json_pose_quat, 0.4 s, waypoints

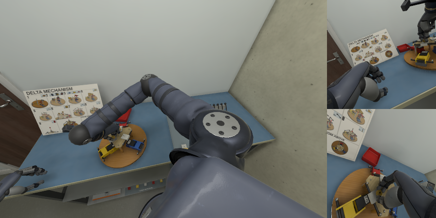R 502 -163 128, 1 0 -100, 37 -93 0, 11, tips 13 33 125, 24 59 126, 6 60 125, -10 43 56, -22 42 51. L 613 144 100, -1 -47 -88, -68 65 -34, 20, tips 15 -30 124, 21 -64 126, 4 -64 125, -12 -65 122, -27 -67 110. Base. Head -55 46. Camera 96 -65 661, 40 -58 -72, -82 -57 0
{"right": {"position": [0.502, -0.163, 0.128], "rotation": [0.001, 0.982, 0.187, 0.003], "gripper": 0.011, "thumb": [0.013, 0.033, 0.125], "index": [0.024, 0.059, 0.126], "middle": [0.006, 0.060, 0.125], "ring": [-0.010, 0.043, 0.056], "little": [-0.022, 0.042, 0.051]}, "left": {"position": [0.613, 0.144, 0.100], "rotation": [0.090, 0.352, -0.904, 0.224], "gripper": 0.020, "thumb": [0.015, -0.030, 0.124], "index": [0.021, -0.064, 0.126], "middle": [0.004, -0.064, 0.125], "ring": [-0.012, -0.065, 0.122], "little": [-0.027, -0.067, 0.110]}, "base": [0.000, 0.000, 0.000], "head": [-0.968, 0.798]}

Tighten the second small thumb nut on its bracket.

{"right": {"position": [0.502, -0.163, 0.129], "rotation": [-0.001, 0.981, 0.196, -0.002], "gripper": 0.000, "thumb": [0.015, 0.037, 0.124], "index": [0.023, 0.057, 0.125], "middle": [0.006, 0.059, 0.124], "little": [-0.021, 0.042, 0.051]}, "left": {"position": [0.613, 0.143, 0.101], "gripper": 0.019, "little": [-0.027, -0.068, 0.110]}}
